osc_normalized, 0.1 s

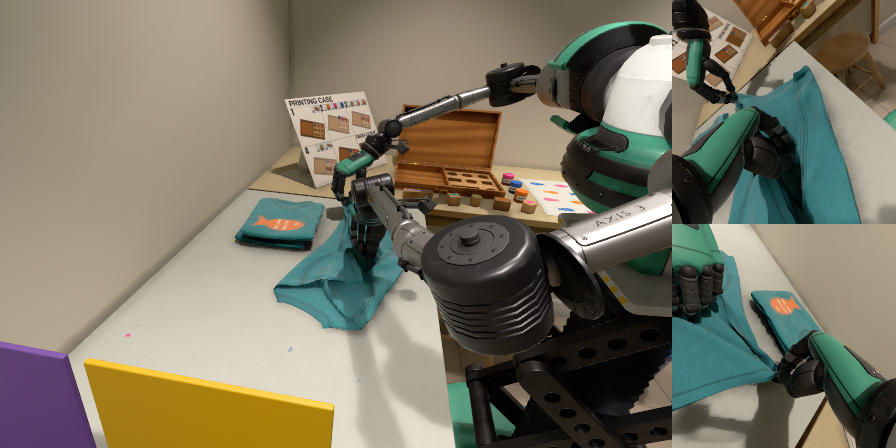R 524 -298 54, 6 6 -100, 80 59 9, 0, tips 14 44 121, 18 57 125, 4 54 125, -13 51 122, -27 53 109. L 427 -112 16, 1 -1 -100, -7 100 -1, 17, tips 15 -32 124, 21 -63 125, 4 -65 125, -13 -59 122, -27 -61 109. Base. Camera 382 564 438, 17 -87 -47, -98 -22 5

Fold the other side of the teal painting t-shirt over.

[0.002, 0.000, 0.003, 0.000, 0.000, 0.000, 1.00, 0.000, 0.000, 0.000, 0.000, 0.000, 0.000, 0.000, 0.000, 0.000, 0.000, 0.000, 0.000, 0.000, 0.000, 0.000, 0.000, 0.000, 0.000, 0.000, 0.000, 0.000, 0.60, 0.000, 0.000, 0.000, 0.000, 0.000, 0.000, 0.000, 0.000, 0.000, 0.000, 0.000, 0.000, 0.000, 0.000, 0.000, 0.000, 0.000, 0.000]
